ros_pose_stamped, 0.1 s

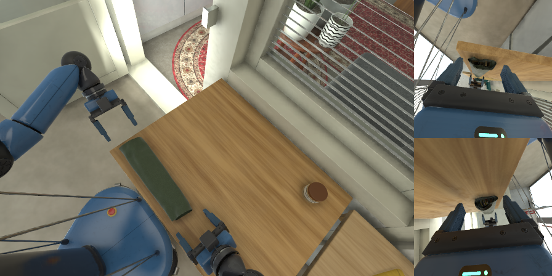R 334 -192 42, 0 74 -67, -100 0 0, 86. L 333 196 42, -1 -74 -67, 100 -1 0, 86. Base. Camera 293 -200 679, 35 27 -90, 76 -65 9
right_pose: {position: {x: 0.3337, y: -0.1922, z: 0.0420}, orientation: {x: -0.647, y: 0.645, z: 0.288, w: 0.286}}
right_gripper: {position: 0.0860}
left_pose: {position: {x: 0.3328, y: 0.1956, z: 0.0417}, orientation: {x: 0.648, y: 0.645, z: -0.289, w: 0.284}}
left_gripper: {position: 0.0862}
base: {forward: 0.0000, left: 0.0000, turn_left: 0.000}

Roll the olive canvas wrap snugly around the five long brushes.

right_pose: {position: {x: 0.3338, y: -0.1922, z: 0.0468}, orientation: {x: -0.647, y: 0.645, z: 0.288, w: 0.286}}
left_pose: {position: {x: 0.3329, y: 0.1956, z: 0.0465}, orientation: {x: 0.648, y: 0.645, z: -0.289, w: 0.284}}
